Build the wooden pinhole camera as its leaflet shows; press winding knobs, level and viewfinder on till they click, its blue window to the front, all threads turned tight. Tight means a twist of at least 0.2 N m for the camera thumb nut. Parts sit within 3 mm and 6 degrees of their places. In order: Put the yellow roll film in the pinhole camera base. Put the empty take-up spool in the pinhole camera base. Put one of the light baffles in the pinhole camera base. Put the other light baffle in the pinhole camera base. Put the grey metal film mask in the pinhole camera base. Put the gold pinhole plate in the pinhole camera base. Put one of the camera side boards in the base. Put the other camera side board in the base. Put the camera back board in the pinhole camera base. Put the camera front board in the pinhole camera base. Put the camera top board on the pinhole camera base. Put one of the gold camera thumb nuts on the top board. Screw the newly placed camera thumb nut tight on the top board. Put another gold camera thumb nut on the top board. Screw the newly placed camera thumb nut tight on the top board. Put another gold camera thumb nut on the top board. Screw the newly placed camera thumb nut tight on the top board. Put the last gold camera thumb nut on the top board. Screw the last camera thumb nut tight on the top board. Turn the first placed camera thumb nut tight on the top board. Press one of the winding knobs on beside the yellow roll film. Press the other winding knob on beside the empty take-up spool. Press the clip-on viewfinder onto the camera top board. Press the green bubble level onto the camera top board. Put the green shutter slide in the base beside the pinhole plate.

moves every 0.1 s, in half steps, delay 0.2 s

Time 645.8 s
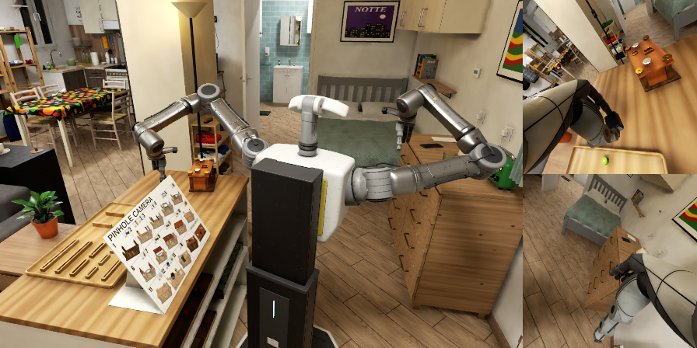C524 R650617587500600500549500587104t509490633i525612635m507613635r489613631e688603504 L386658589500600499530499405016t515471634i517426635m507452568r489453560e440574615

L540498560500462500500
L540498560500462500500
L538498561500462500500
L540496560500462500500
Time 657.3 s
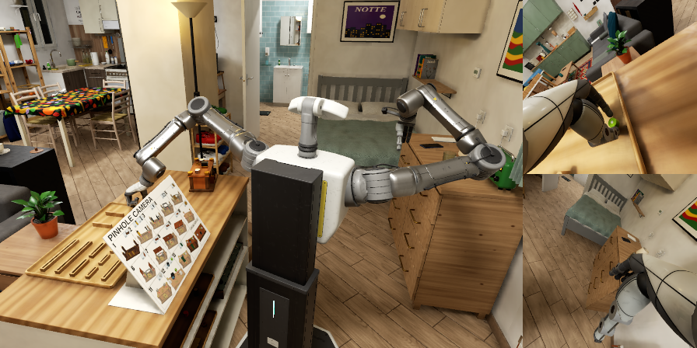C524 R650617587500600500549500587104t509490633i525612635m507613635r489613631e688604505 L356692575500600500600500498010t516468633i517430634m507453579r489457571e431588614

Lt500499501i500499501
Lt501495500i500503500
Lt501494500i500504500
Lt501495500i500505500
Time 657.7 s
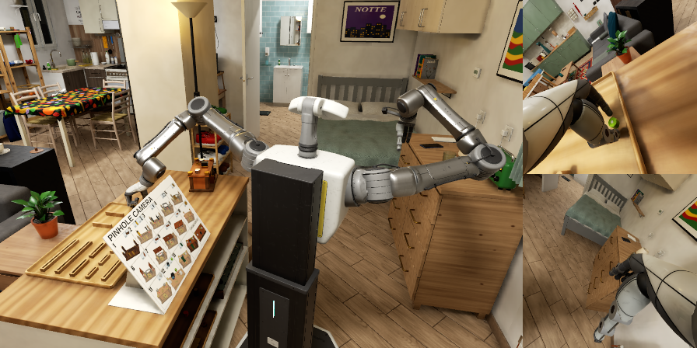C524 R651617587500600500549500587104t509490633i525612635m507613635r489613631e688604505 L356692575500600500600500498016t515472634i516426635m507453580r489457571e431588613

Lt501496500i500504500
Lt500496500i500504500
Lt501496500i501505500
Lt500497499i500503499
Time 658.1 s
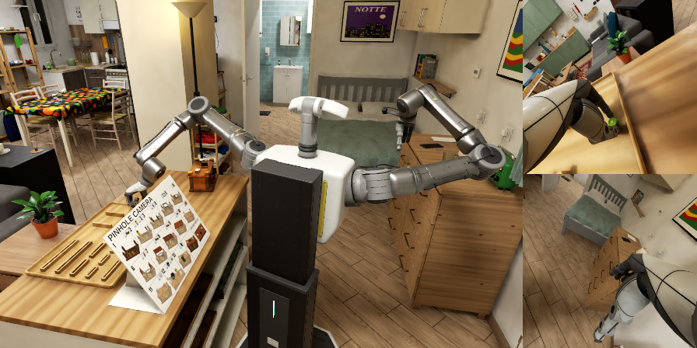C524 R651617587500600500549500587104t509490633i525612635m507613635r489613631e688604505 L356692575500600500600500498007t516465634i516432635m507453580r489457571e431588613

Lt500491497i501509497m500500498r500500498
Lt501484495i502515495m500500496r500500497
L502494499t501484495i502515495r500500497
L500476497t502483495i503516495m500500497r500500497
L500452497t502483495m500500497r500500497
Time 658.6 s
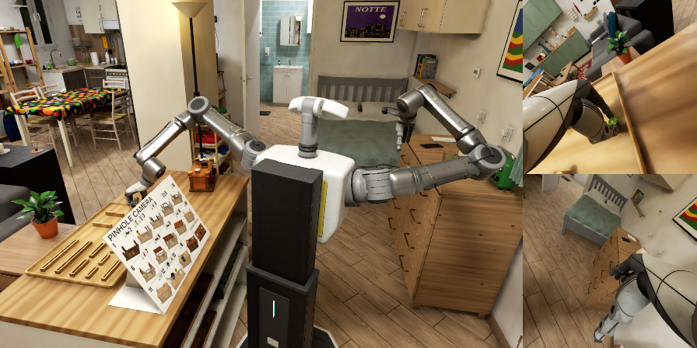C524 R650617587500600500549500587104t509490633i525612635m507613635r489613631e688604505 L356692575500600500600500498005t516464634i517433635m507452578r489457569e431588613

L500426497t501483495m500500497r500500497
L502408499t501484494m500500497r500500497
L502396499t501484494m500500497r500499497
L500396497t501484494m500500497r500499497
